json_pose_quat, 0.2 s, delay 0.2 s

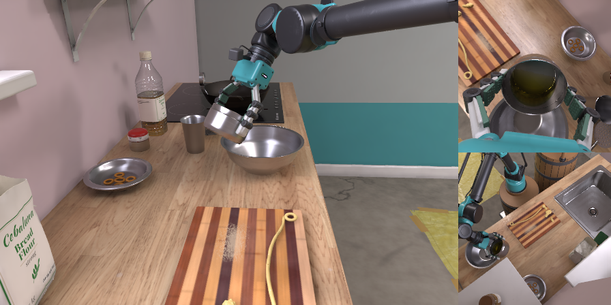R 650 457 157, -37 44 -82, 76 65 0, 103. Camera -89 367 439, 90 10 -43, 10 -99 -3
{"arm": {"position": [0.650, 0.457, 0.157], "rotation": [0.274, -0.401, -0.865, -0.126], "gripper": 0.103}}

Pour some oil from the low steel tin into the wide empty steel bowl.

{"arm": {"position": [0.695, 0.429, 0.147], "rotation": [0.353, -0.387, -0.836, -0.163], "gripper": 0.092}}
